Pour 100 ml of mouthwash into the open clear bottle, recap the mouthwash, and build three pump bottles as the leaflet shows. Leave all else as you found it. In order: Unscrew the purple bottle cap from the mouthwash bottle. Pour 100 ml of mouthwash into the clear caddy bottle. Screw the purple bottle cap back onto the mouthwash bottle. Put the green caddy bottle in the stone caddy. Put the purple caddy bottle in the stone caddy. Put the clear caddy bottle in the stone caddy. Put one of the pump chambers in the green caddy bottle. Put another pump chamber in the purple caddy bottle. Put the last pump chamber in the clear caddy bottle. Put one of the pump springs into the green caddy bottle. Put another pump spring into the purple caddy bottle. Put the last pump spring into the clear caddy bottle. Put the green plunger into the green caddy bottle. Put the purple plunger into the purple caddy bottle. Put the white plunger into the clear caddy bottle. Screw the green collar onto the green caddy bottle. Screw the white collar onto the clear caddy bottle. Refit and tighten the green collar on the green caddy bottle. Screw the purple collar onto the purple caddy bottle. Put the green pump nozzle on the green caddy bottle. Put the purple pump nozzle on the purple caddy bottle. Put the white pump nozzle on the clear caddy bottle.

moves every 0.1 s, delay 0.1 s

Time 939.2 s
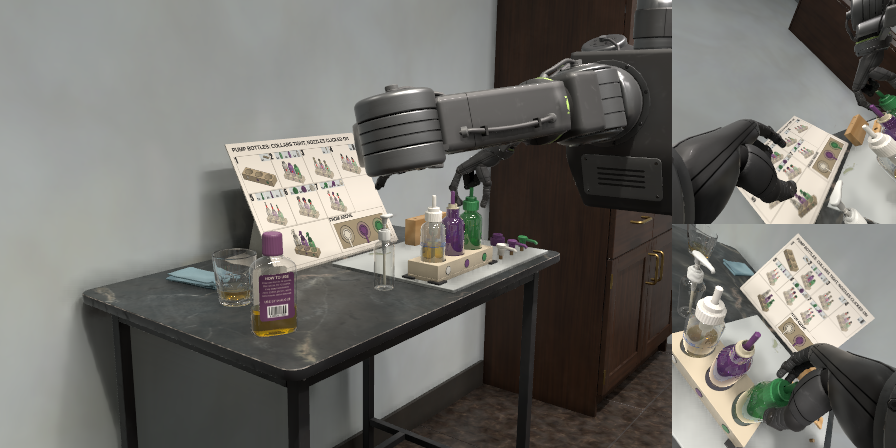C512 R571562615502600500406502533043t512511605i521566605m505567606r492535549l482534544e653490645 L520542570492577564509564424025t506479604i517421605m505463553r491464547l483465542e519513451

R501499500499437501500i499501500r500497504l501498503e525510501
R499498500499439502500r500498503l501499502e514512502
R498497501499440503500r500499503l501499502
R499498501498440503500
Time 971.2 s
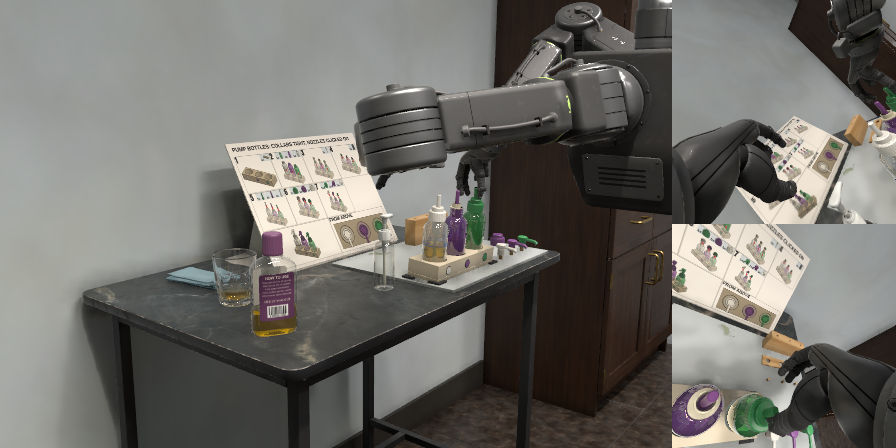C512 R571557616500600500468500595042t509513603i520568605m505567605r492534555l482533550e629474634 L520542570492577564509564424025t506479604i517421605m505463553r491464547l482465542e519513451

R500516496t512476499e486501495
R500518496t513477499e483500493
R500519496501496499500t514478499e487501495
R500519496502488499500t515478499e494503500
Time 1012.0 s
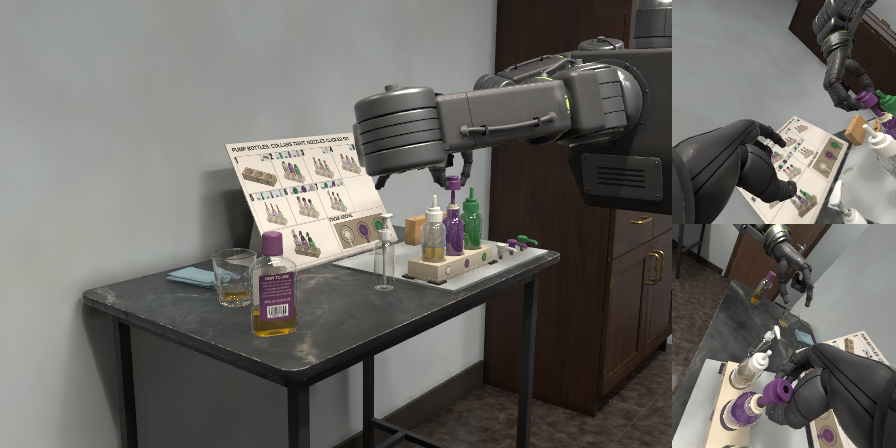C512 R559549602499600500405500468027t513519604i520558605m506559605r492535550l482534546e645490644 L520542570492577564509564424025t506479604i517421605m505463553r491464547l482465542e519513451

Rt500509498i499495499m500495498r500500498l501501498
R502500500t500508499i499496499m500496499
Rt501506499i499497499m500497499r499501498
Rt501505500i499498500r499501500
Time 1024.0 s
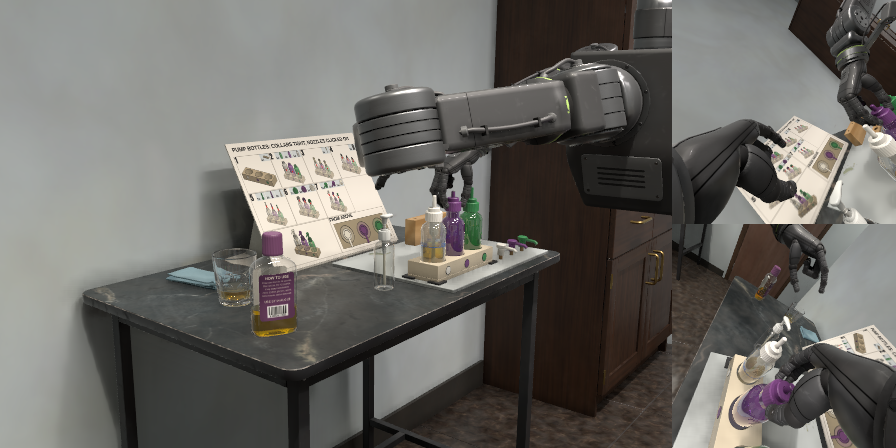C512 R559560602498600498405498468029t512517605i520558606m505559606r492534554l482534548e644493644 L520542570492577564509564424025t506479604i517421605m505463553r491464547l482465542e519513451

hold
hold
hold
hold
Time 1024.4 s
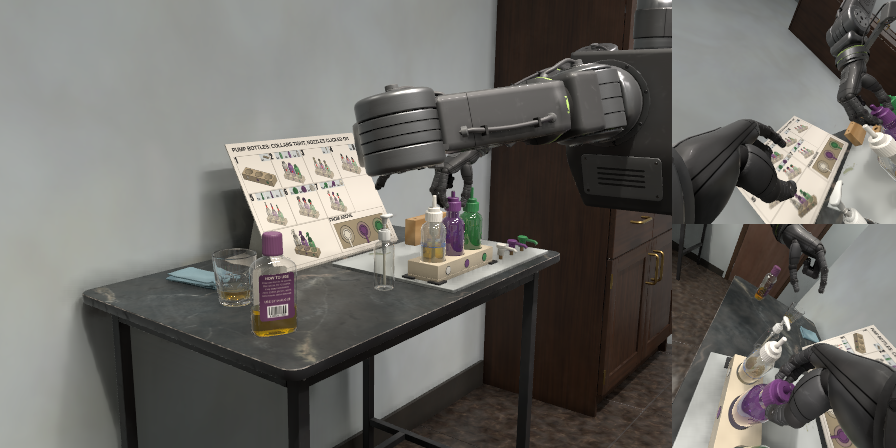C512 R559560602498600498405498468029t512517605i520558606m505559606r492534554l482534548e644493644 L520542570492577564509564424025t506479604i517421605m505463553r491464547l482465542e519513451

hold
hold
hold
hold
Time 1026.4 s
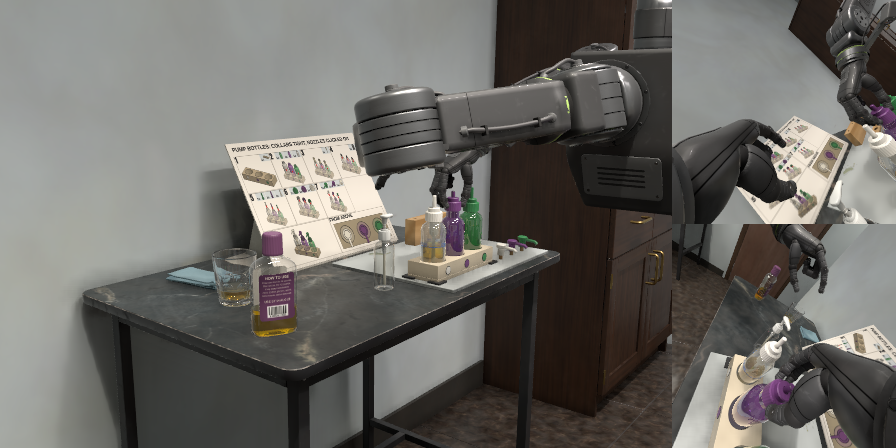C512 R559560602498600498405498468029t512517605i520558606m505559606r492534554l482534548e644493644 L520542570492577564509564424025t506479604i517421605m505463553r491464547l482465542e519513451

hold
hold
hold
hold
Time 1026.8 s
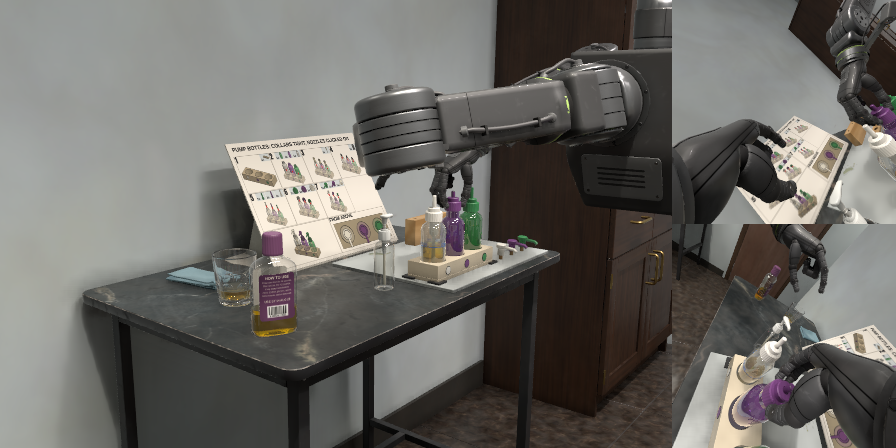C512 R559560602498600498405498468029t512517605i520558606m505559606r492534554l482534548e644493644 L520542570492577564509564424025t506479604i517421605m505463553r491464547l482465542e519513451

hold
hold
hold
hold
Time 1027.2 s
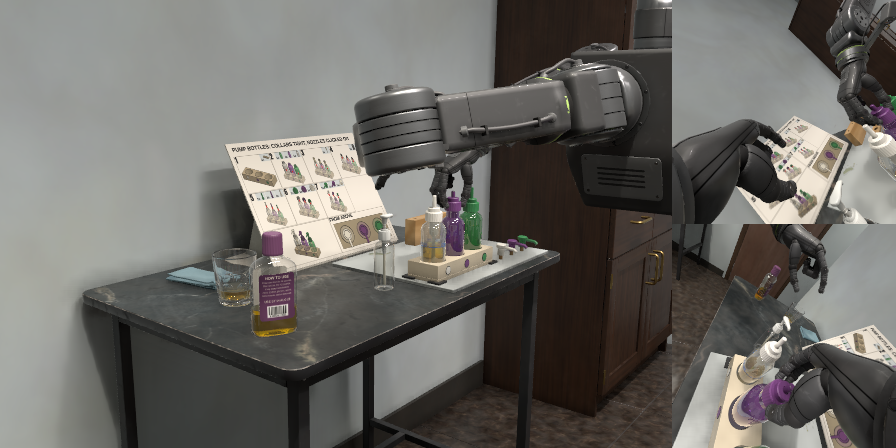C512 R559560602498600498405498468029t512517605i520558606m505559606r492534554l482534548e644493644 L520542570492577564509564424025t506479604i517421605m505463553r491464547l482465542e519513451

hold
R501500499500492500500
R502500499500482500500
R502500500500468500500
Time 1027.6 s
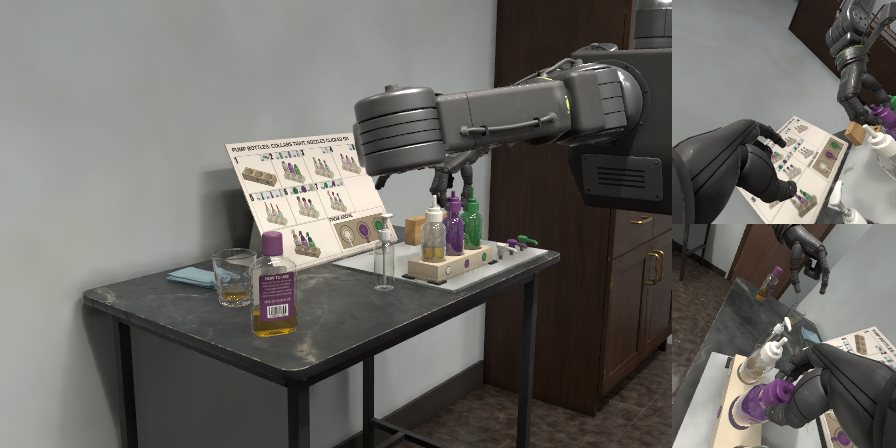C512 R559560602499600498408498461029t512517605i520558606m505559606r492534554l482534548e644493644 L520542570492577564509564424025t506479604i517421605m505463553r491464547l482465542e519513451

R501499500500457500500
R501499500500450500500
R501499499499446500500
R501499498499445501500e469524496
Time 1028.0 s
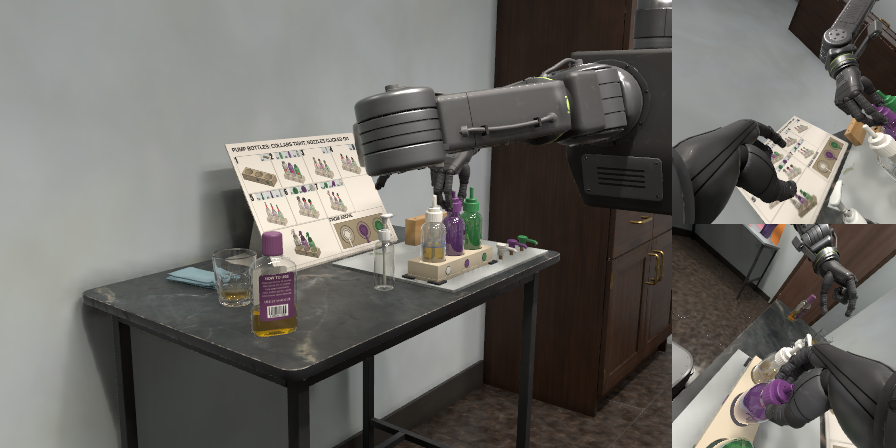C512 R559560602501600499438500422029t512517605i520558606m505559606r492534554l482534548e640501645 L520542570492577564509564424025t506479604i517421605m505463553r491464547l482465542e519513451

R501498498498447501500
R501498498499462501500
R501499499499478500500
hold
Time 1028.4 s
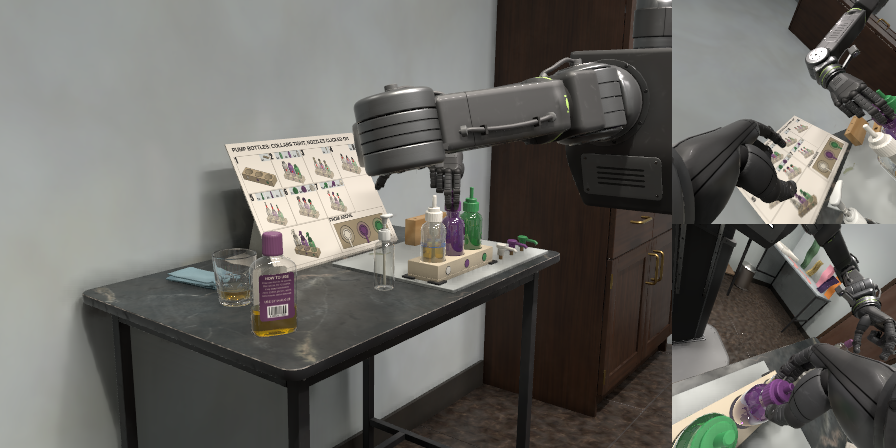C512 R559560602501600497480498402029t512517605i520558606m505559606r492534554l482534548e632505643 L520542570492577564509564424025t506479604i517421605m505463553r491464547l482465542e519513451

hold
hold
R501499500
hold
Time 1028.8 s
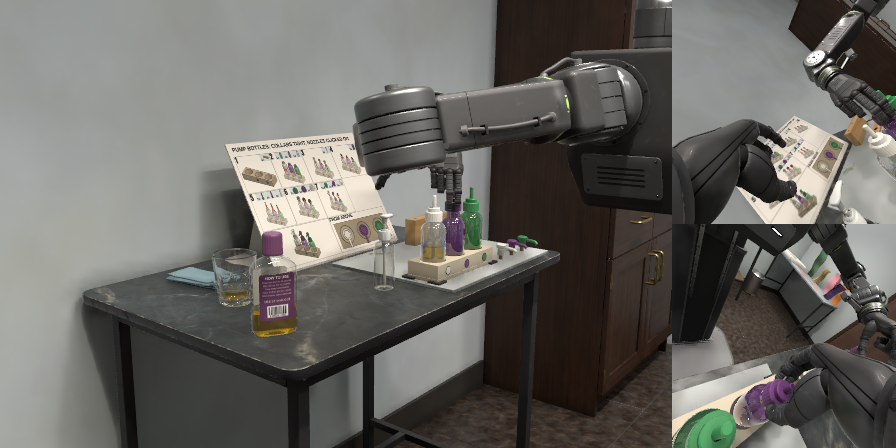C512 R559560602501600497483498402029t512517605i520558606m505559606r492534554l482534548e631506643 L520542570492577564509564424025t506479604i517421605m505463553r491464547l482465542e519513451

hold
hold
hold
hold
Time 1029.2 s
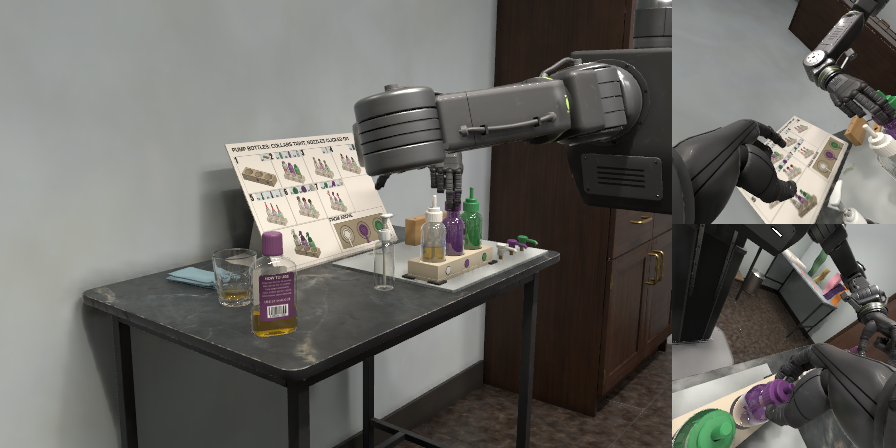C512 R559560602501600498482498402029t512517605i520558606m505559606r492534554l482534548e631506643 L520542570492577564509564424025t506479604i517421605m505463553r491464547l482465542e519513451

hold
hold
hold
hold
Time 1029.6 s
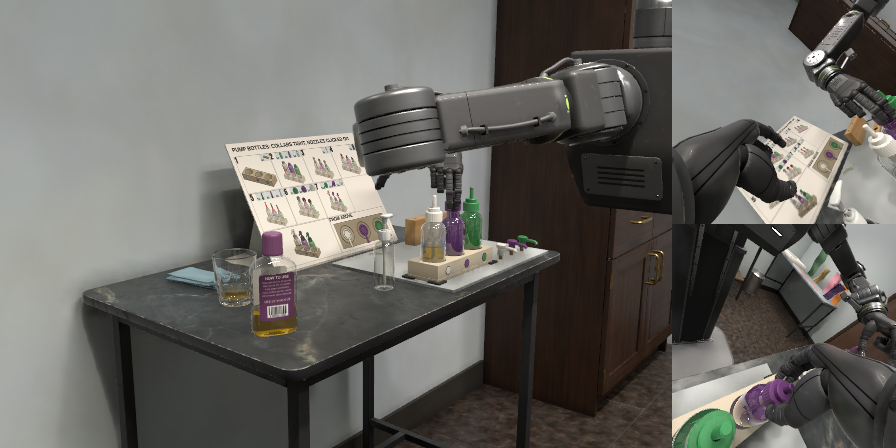C512 R559560602501600498482498402029t512517605i520558606m505559606r492534554l482534548e631506643 L520542570492577564509564424025t506479604i517421605m505463553r491464547l482465542e519513451

hold
hold
hold
hold
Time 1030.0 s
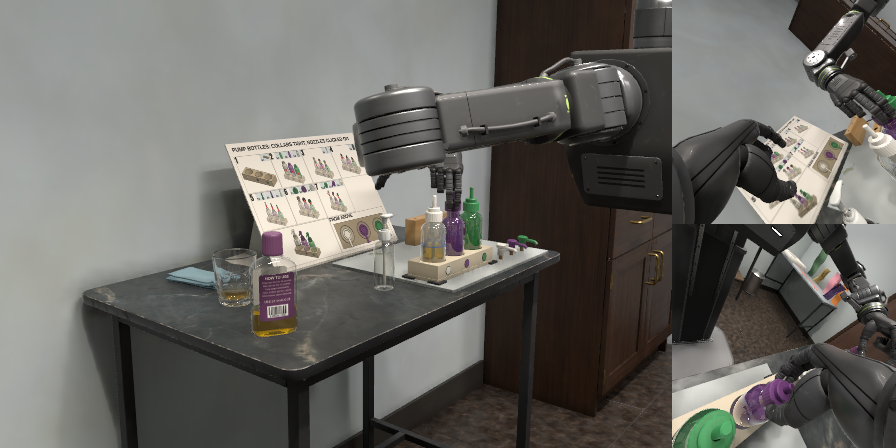C512 R559560602501600498482498402029t512517605i520558606m505559606r492534554l482534548e631506643 L520542570492577564509564424025t506479604i517421605m505463553r491464547l482465542e519513451

hold
hold
hold
hold
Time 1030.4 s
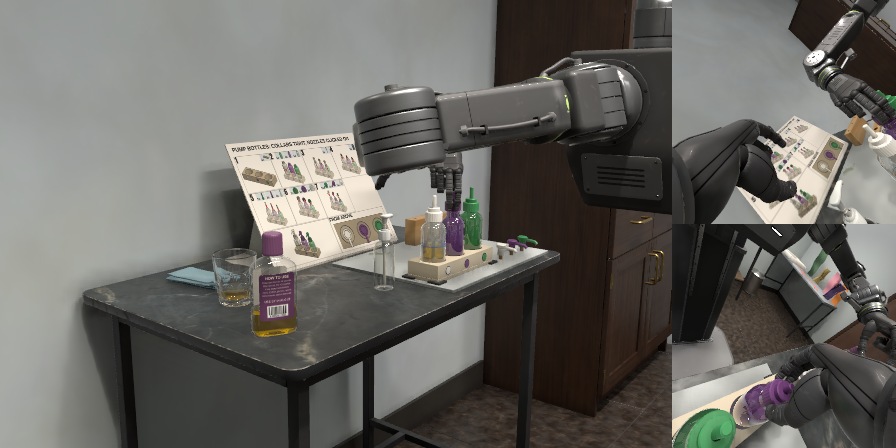C512 R559560602501600498482498402029t512517605i520558606m505559606r492534554l482534548e631506643 L520542570492577564509564424025t506479604i517421605m505463553r491464547l482465542e519513451

hold
hold
hold
hold
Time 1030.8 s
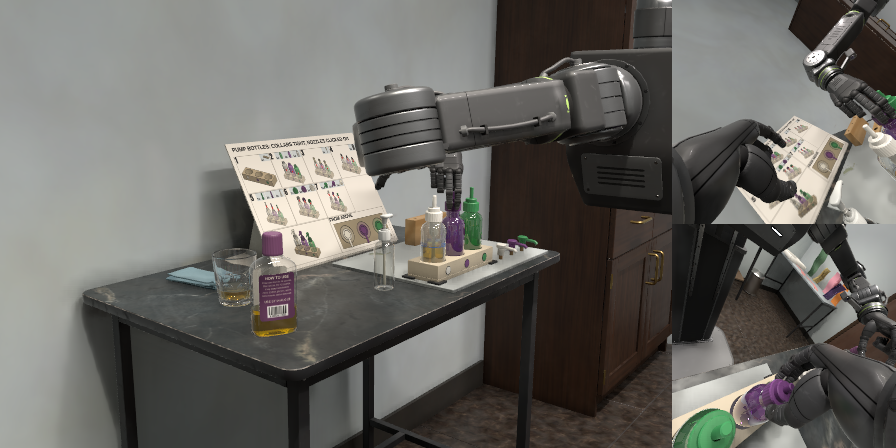C512 R559560602501600498482498402029t512517605i520558606m505559606r492534554l482534548e631506643 L520542570492577564509564424025t506479604i517421605m505463553r491464547l482465542e519513451

hold
hold
hold
hold
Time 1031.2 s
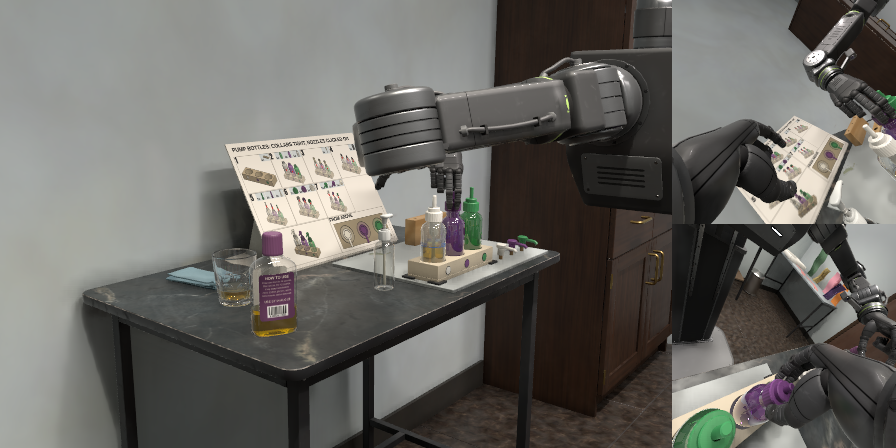C512 R559560602501600498482498402029t512517605i520558606m505559606r492534554l482534548e631506643 L520542570492577564509564424025t506479604i517421605m505463553r491464547l482465542e519513451

hold
hold
hold
hold
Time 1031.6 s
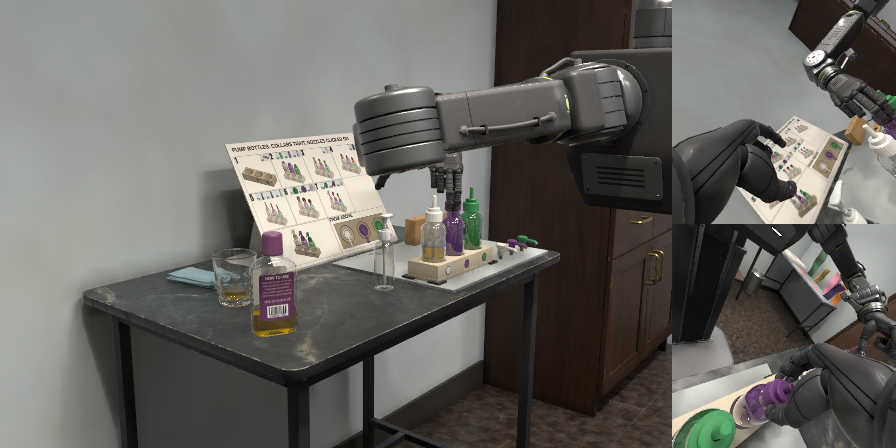C512 R559560602501600498482498402029t512517605i520558606m505559606r492534554l482534548e631506643 L520542570492577564509564424025t506479604i517421605m505463553r491464547l482465542e519513451

hold
hold
hold
hold
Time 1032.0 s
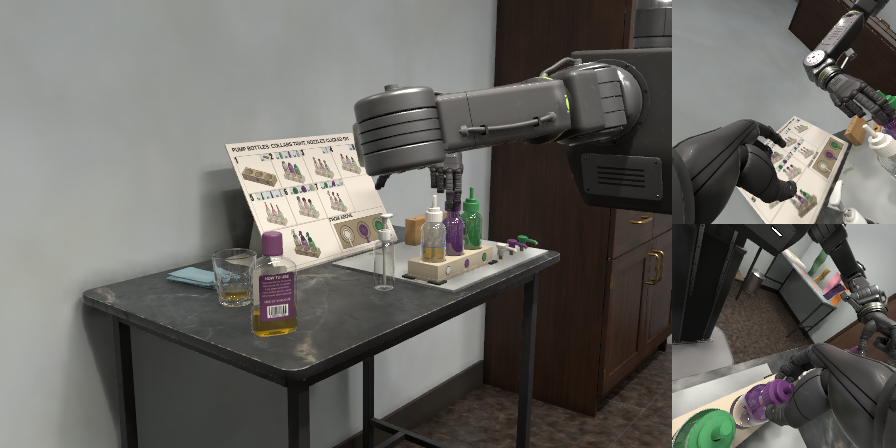C512 R559560602501600498482498402029t512517605i520558606m505559606r492534554l482534548e631506643 L520542570492577564509564424025t506479604i517421605m505463553r491464547l482465542e519513451

hold
hold
hold
hold
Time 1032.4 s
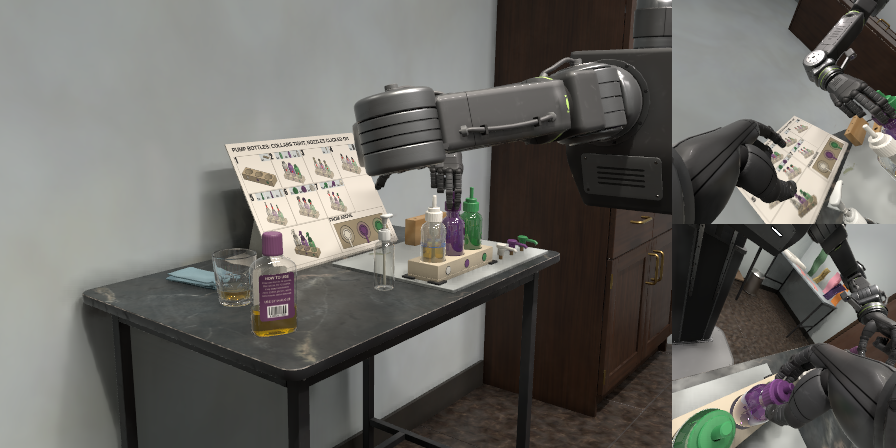C512 R559560602501600498482498402029t512517605i520558606m505559606r492534554l482534548e631506643 L520542570492577564509564424025t506479604i517421605m505463553r491464547l482465542e519513451

hold
hold
hold
hold
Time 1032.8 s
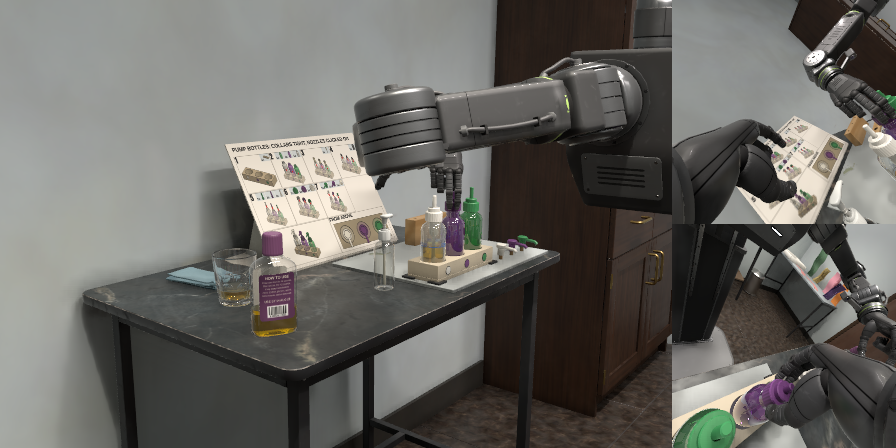C512 R559560602501600498482498402029t512517605i520558606m505559606r492534554l482534548e631506643 L520542570492577564509564424025t506479604i517421605m505463553r491464547l482465542e519513451

hold
hold
hold
hold
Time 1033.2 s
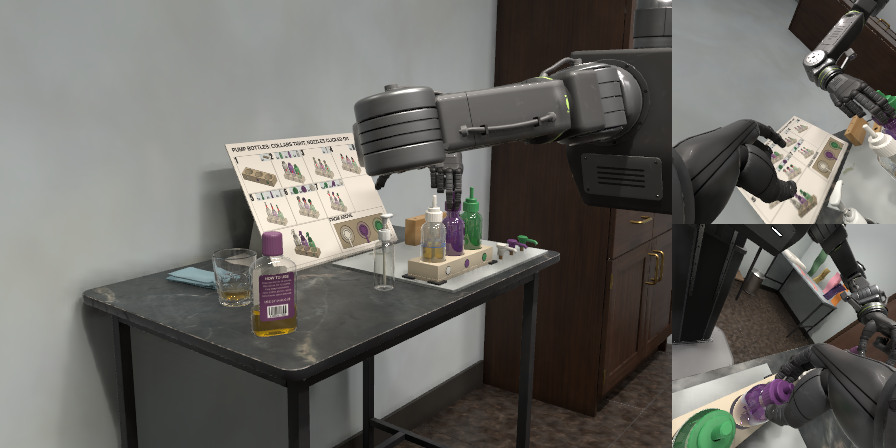C512 R559560602501600498482498402029t512517605i520558606m505559606r492534554l482534548e631506643 L520542570492577564509564424025t506479604i517421605m505463553r491464547l482465542e519513451

hold
hold
hold
hold
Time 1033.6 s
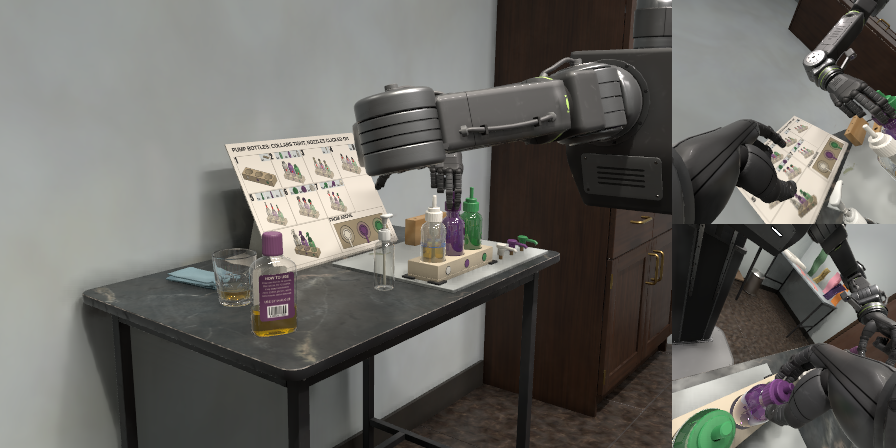C512 R559560602501600498482498402029t512517605i520558606m505559606r492534554l482534548e631506643 L520542570492577564509564424025t506479604i517421605m505463553r491464547l482465542e519513451

hold
hold
hold
hold
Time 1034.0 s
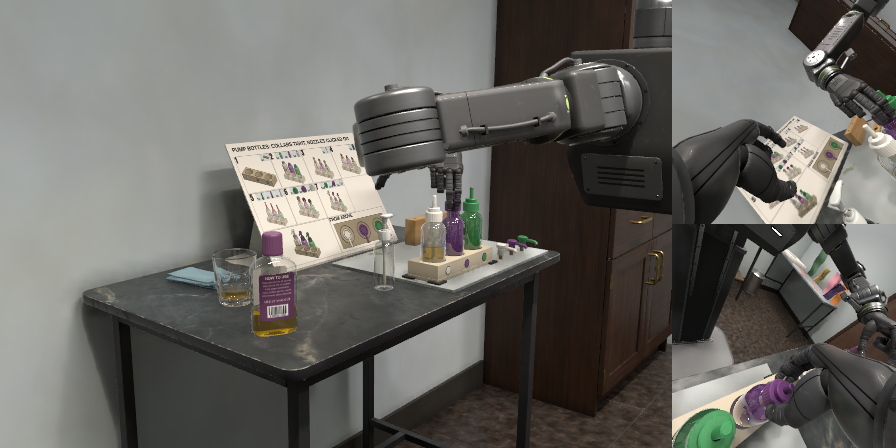C512 R559560602501600498482498402029t512517605i520558606m505559606r492534554l482534548e631506643 L520542570492577564509564424025t506479604i517421605m505463553r491464547l482465542e519513451

hold
R501500500t501505499m500498499
R501501500t502510498i499496499m500495498r500500499
R502503500t502514497i499493498m500493498r500500498l501500498
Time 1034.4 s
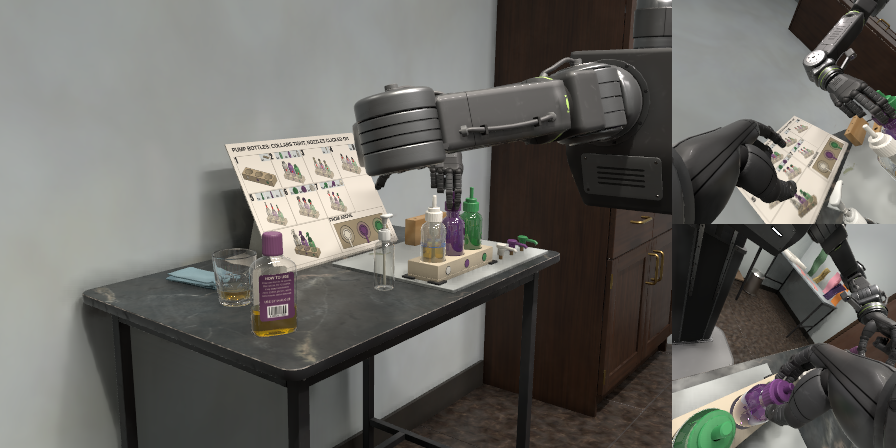C512 R559560602501600498482498402028t513518605i520558606m505559605r492534554l482534548e631506643 L520542570492577564509564424025t506479604i517421605m505463553r491464547l482465542e519513451

R502504500t502517495i499491497m500492497
R502504500t501519495i499490497m500491497r500500498
R501503499r500500498l500500498
R501504499t501521494i498490497m500490496r500500498
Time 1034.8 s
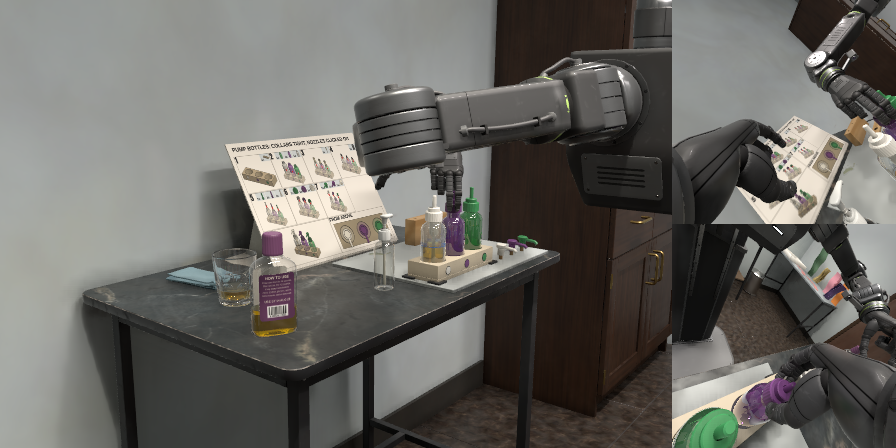C512 R560561602501600498482498402026t513519604i520557605m505558605r492534552l482534546e631506643 L520542570492577564509564424025t506479604i517421605m505463553r491464547l482465542e519513451

R501504500500502500500t501522494i498489497r500500498l500500498
R501504500500511500500m500490497r500500498
R501504500500524500500t502525493i499488497m500489497r500500498l500501498e516495504
R501504500500542500500t502524493m500490497r500501498e527488506
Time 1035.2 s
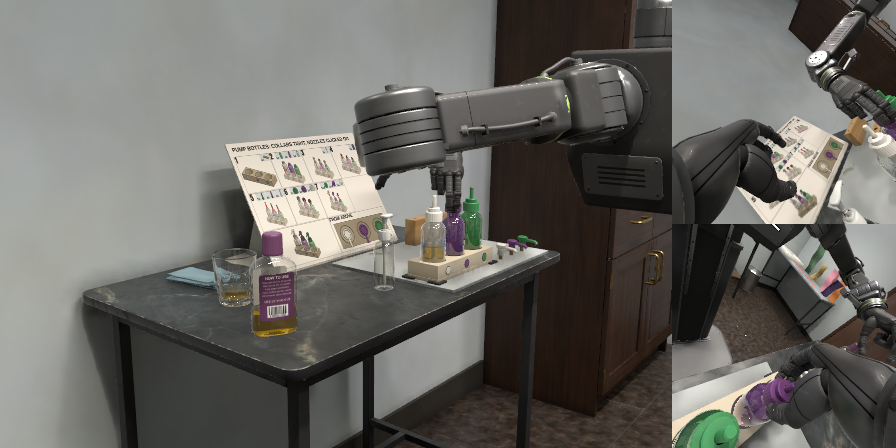C512 R559561602501600498473498404026t512519604i520556605m505558605r492534549l482534544e633506644 L520542570492577564509564424025t506479604i517421605m505463553r491464547l482465542e519513451

R501504500501556500500t503522494i498490498e531476505
R501504500500561501500t503519495i498492498m499492497l500501499e527468502
R501504500499560501500t503515496i498493498m499493498r499501499e517464498
R502504499498557502500t503512498i499495499m500495499e511479498
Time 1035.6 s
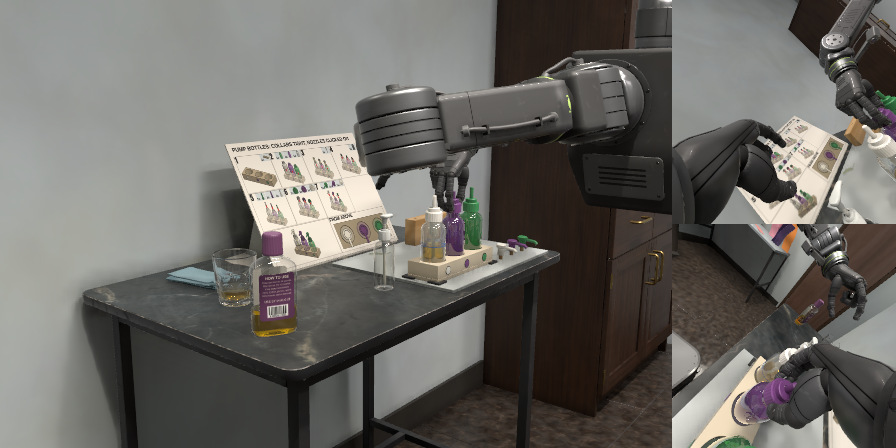C512 R559562602501600500421500438026t512519604i520557605m505558604r492535548l482535543e642496645 L520542570492577564509564424025t506479604i517421605m505463553r491464547l482465542e519513451

R502504498498557501500t502513497i499494499e507501501
R501503499499559502500t502520495i498491498m500492498r500501500e499516502
R500503500500565503500t503524493i498488497m500489497
R499502501500570503500t505524493m500488496e468517496
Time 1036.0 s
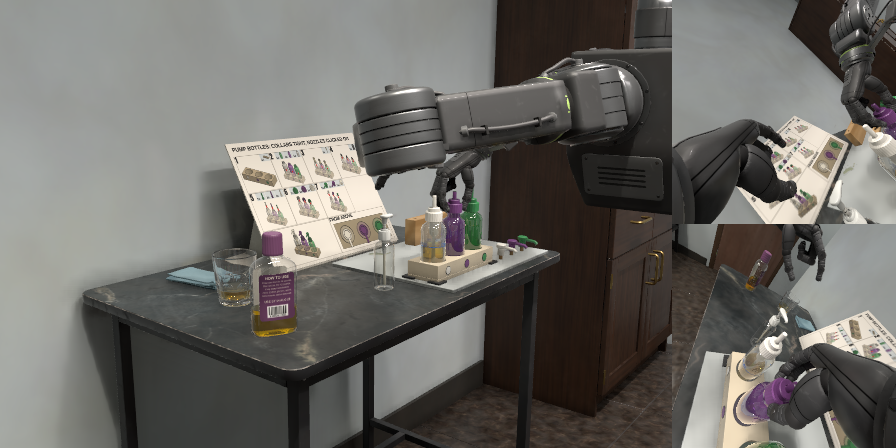C512 R560562602501600499400501497026t511520604i520557605m505559605r491536547l482535543e642497645 L520542570492577564509564424025t506479604i517421605m505463553r491464547l482465542e519513451

R499502500500573503500t505523493i498487496e449497488
R499502499500574503500t505522493i498488496m499488496e432471475
R499503499501574502500t505521494i498489497m499489497e420443456
R500502500502574501500t505520494i498490497m499490497r500500499e418430438
